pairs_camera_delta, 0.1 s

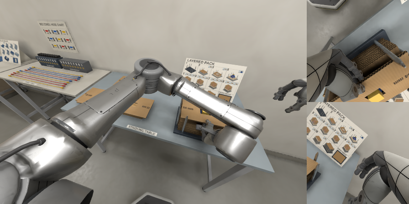R 548 5 430, 1 69 72, 33 -68 65, 56, tips 13 15 134, 26 87 135, 7 87 135, -11 43 71. L 268 110 513, 32 -48 82, 3 -86 -52, 2, tips 17 -38 133, 25 -56 135, 7 -56 134, -11 -47 60. Base. Head 14 41. Camera 554, 0 -75 -66

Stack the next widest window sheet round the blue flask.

R: position x=+0 y=+0 z=+0 rotation rx=+0.0 ry=+0.1 rz=-0.1 grip=+1 thumb thumb_x=+0 thumb_y=+0 thumb_z=+0 index index_x=+0 index_y=+0 index_z=+0 middle middle_x=+0 middle_y=-1 middle_z=+0 ring ring_x=+0 ring_y=+0 ring_z=+0 | L: position x=+0 y=-1 z=-1 rotation rx=-5.5 ry=-1.4 rz=+1.6 grip=-1 thumb thumb_x=+0 thumb_y=+1 thumb_z=+0 index index_x=+0 index_y=-1 index_z=+0 middle middle_x=+0 middle_y=-1 middle_z=+0 ring ring_x=+0 ring_y=+1 ring_z=+0 | head pan=-0.1 tilt=+0.0
